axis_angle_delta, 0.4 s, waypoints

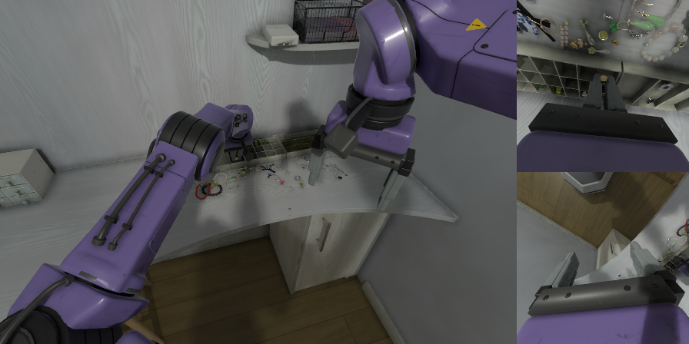R 421 52 329, 0 0 -100, 0 100 0, 94. L 694 455 41, 26 26 -93, -71 70 0, 11. Camera 123 41 602, 64 36 -68, 49 -87 0

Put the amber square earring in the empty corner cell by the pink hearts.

right position: 0.0 0.0 0.0
left position: -0.1 0.0 0.6; rotation: -0.48 0.85 -0.23 0.1; gripper: 2.6
